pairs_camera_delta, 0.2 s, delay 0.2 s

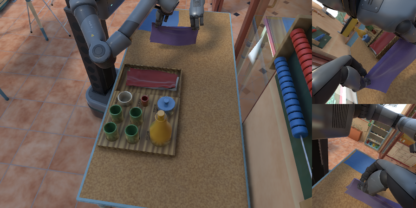R 11 -407 1120, -23 54 81, 15 -80 58, 0, tips 23 38 124, 24 54 123, 6 50 120, -13 40 67. L 198 -385 1101, 21 60 77, 13 -80 58, 0, tips 23 -39 124, 24 -55 124, 6 -49 119, -13 -40 67. Base. Camera 836, 0 -59 -81

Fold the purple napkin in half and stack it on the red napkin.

R: position x=-35 y=+46 z=-35 rotation rx=-0.1 ry=-0.4 rz=+0.2 thumb thumb_x=+1 thumb_y=+5 thumb_z=-1 index index_x=-1 index_y=-5 index_z=-2 middle middle_x=+0 middle_y=-1 middle_z=+0 ring ring_x=+0 ring_y=+0 ring_z=+0 | L: position x=-35 y=+47 z=-35 rotation rx=-0.1 ry=+0.0 rz=+0.0 thumb thumb_x=+1 thumb_y=-5 thumb_z=-1 index index_x=+0 index_y=+5 index_z=-2 middle middle_x=+0 middle_y=+0 middle_z=+0 ring ring_x=+0 ring_y=+0 ring_z=+1 | base forward=+0 left=+0 turn_left=+0.0
